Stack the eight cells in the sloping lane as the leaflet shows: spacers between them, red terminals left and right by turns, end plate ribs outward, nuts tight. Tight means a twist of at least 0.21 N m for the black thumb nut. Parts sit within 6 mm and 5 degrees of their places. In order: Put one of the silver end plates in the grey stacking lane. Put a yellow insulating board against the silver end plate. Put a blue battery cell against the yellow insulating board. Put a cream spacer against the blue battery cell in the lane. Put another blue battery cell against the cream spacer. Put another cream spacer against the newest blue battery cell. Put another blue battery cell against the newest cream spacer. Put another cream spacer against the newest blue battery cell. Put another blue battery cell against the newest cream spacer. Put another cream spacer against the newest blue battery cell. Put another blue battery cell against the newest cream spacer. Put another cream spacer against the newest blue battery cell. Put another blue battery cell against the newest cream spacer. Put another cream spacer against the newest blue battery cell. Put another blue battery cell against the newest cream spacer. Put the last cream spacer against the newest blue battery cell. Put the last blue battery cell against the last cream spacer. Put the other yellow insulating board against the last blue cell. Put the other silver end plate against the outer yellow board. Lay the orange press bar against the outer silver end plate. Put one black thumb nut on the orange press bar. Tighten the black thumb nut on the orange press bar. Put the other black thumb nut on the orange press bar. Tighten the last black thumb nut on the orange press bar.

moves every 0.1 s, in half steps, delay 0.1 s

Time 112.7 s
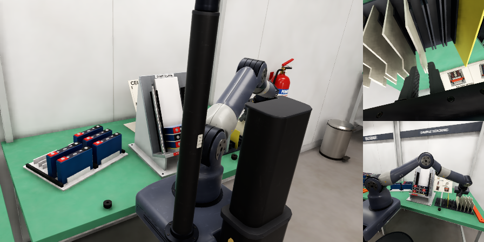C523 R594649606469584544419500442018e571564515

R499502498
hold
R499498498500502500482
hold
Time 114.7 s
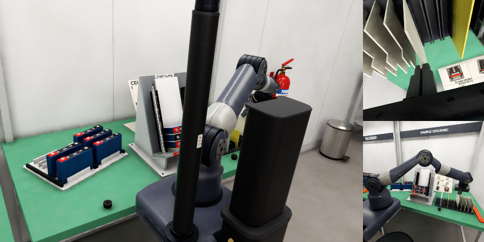C523 R594641605469584545418500442002e570560513

R498436499500498500500
R499440498502496501500
R498444493506492500500
R495452486511488499500
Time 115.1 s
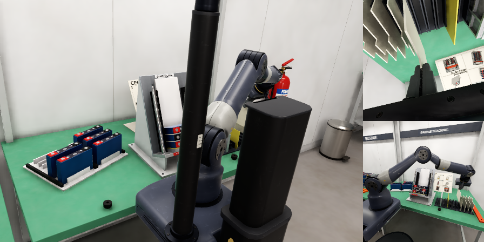C523 R594627605468583545419501441002e568556511

R491460479515482498500
R487468472519476497500
R483472464521472498500
R479472457523470498500
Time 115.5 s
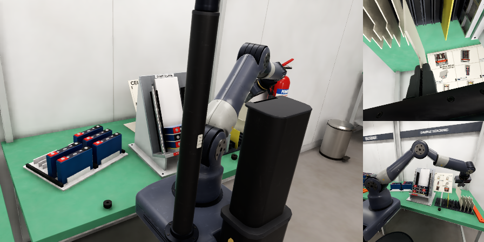C523 R592620601463578550429510430002e568549506

R477472448523472498500
R474474443523472498500
R471474438521472498500
R470476436522470496500
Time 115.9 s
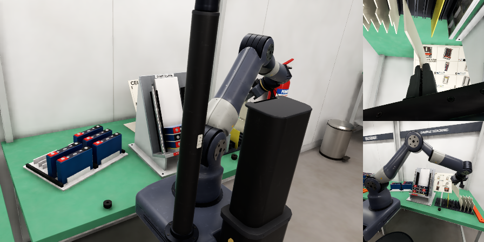C523 R587614589453570554446525420002e567541498

R470476436522472496500
R466476435523472498500
R464476434523472498500
R464478434524472496500
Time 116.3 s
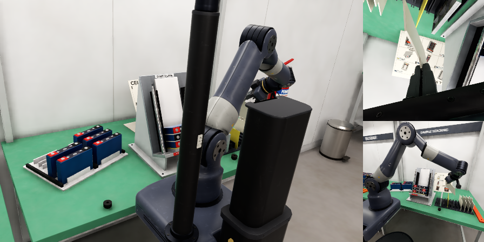C523 R580609575443562555463541416002e565533489

R461482431524472496500
R455486429524472496500
R453490431524472496500
R450492432524472496500
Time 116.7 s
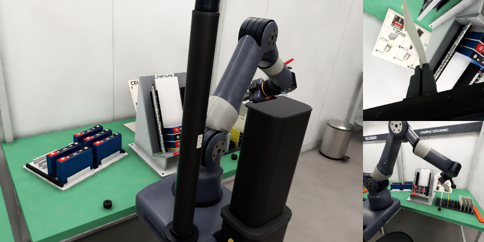C523 R572606561434554553482557420002e562527481

R447496436523472498500
R446500439523474498500
R441504444524474496500
R433508448524474496500
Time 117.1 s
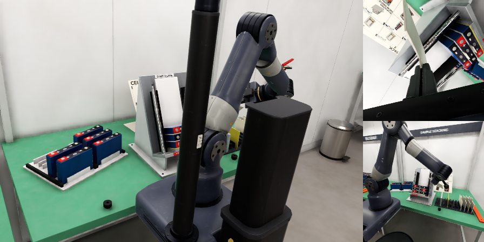C523 R560605547425546548498571429002e558523476

R428514453524474496500
R424520454526472497500
R422526453524474496500
R419532455524474496500
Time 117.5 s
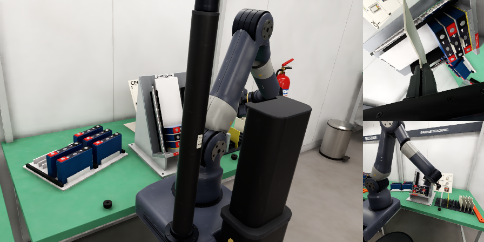C523 R545609537418540541513583445002e555521474

R424532458522476496500
R433532463518478497500
R448526471513484497500
R466518482509490498500
